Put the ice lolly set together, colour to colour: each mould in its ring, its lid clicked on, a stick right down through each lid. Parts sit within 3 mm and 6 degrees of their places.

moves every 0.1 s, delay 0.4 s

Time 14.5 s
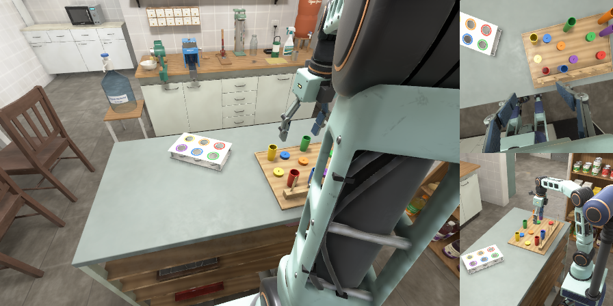C542 R551589371497600509596501527089e527505283

R495532539509496503500
R496532538508496503500
R496534538508497502500
R496534537507497502500
R496530531506497502500
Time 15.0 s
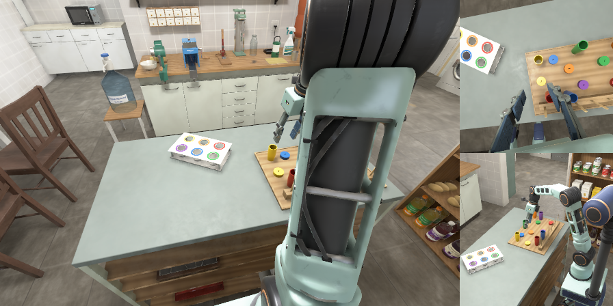C542 R549607392492597521594500533056e527510299

R498525525505498502500
R498515513
R499508505502500500500
R499504500
hold
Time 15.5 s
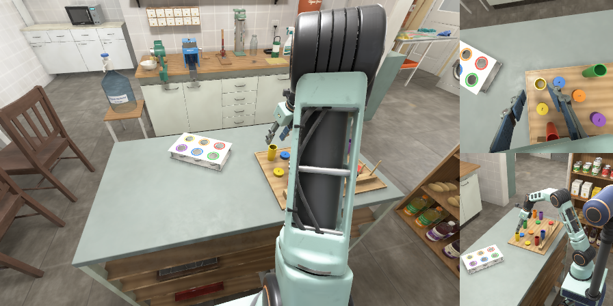C542 R547625412486594531592501539056e530520315

hold
R500500500
hold
hold
R503507501
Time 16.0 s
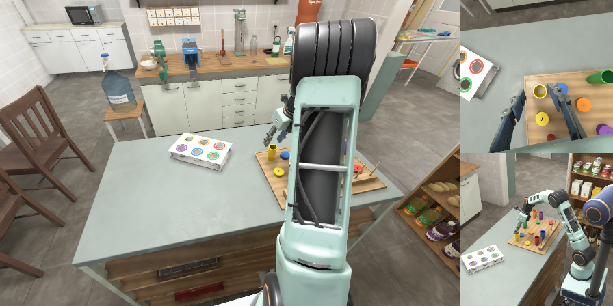C542 R546630415485593534592500540056e532522318

R506515502
R505520501
R502520500
R499515500
R499511500
R500505500
hold
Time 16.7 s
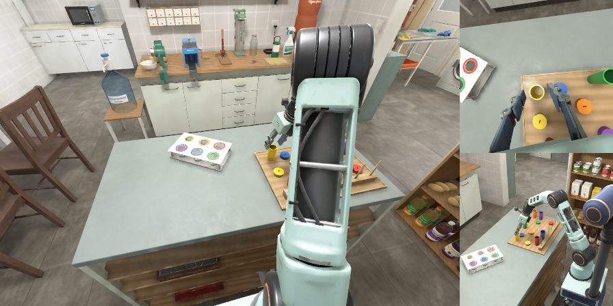C542 R548635415485593534592500540056e533524321

hold
R500500500500500500472
hold
hold
hold
hold
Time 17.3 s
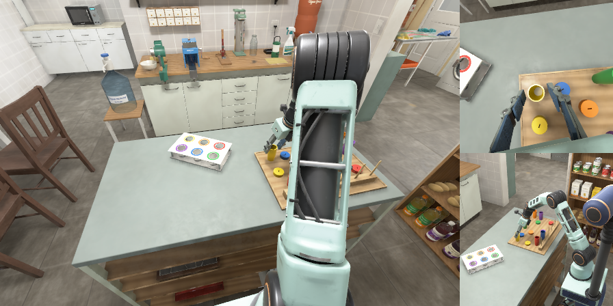C542 R548640416485593534592500540056e534526323

hold
hold
hold
hold
R497492501
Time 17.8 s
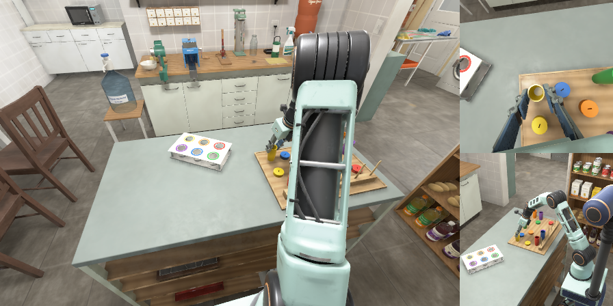C542 R548640416485593534592500540036e534526323

R490484502
R475482505
R460485509
R452487512
R449487512
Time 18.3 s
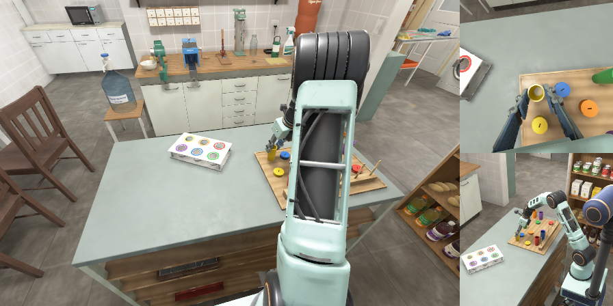C542 R548640416485593534592500540036e534525322

R449489512e472502500
R447490513
R447491513
R449492512501500500500
R449492512
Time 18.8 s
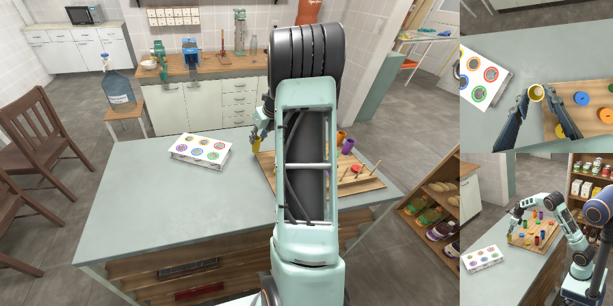C542 R527631420485593534592500540036e523524321

R448492512
R447493512
R448493512
R447494513
R448495513
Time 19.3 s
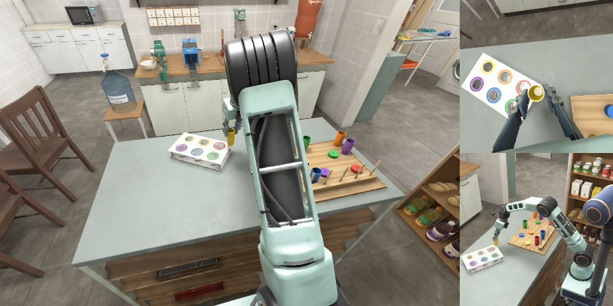C542 R498626427485593534592500540036e508527322

R448496513
R449498512
R456502510
R466505508
R482508505
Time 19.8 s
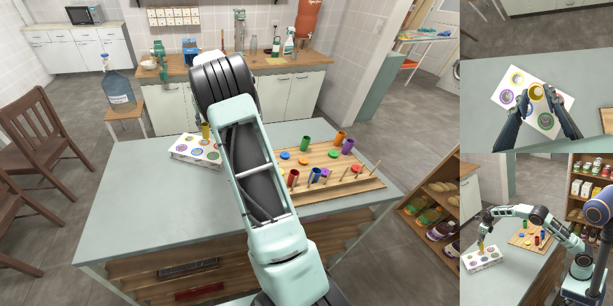C542 R469622434485593534592500540036e495536326

R495509502
R500507500
R501504500
hold
R500501500
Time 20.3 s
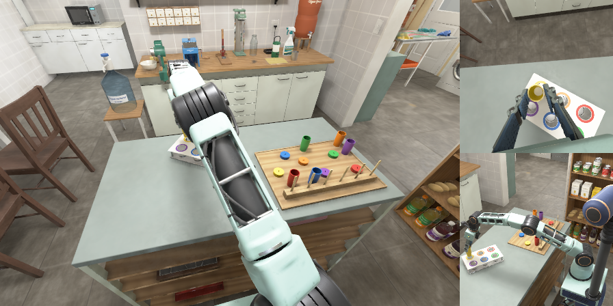C542 R448624439485593534592500540036e486550332

R500501500
hold
hold
R504507504
R506514507
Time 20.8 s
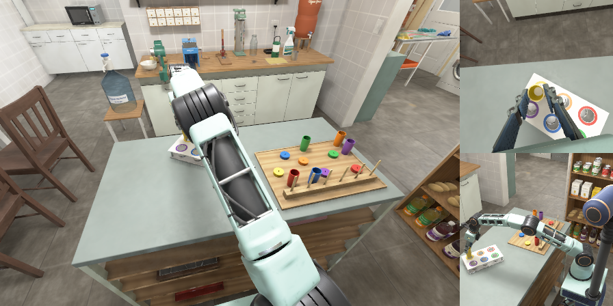C542 R448626439485593534592500540036e486550332

R505520506
R501520503
R499521500
R499520500e493507500
R500514500e494505500
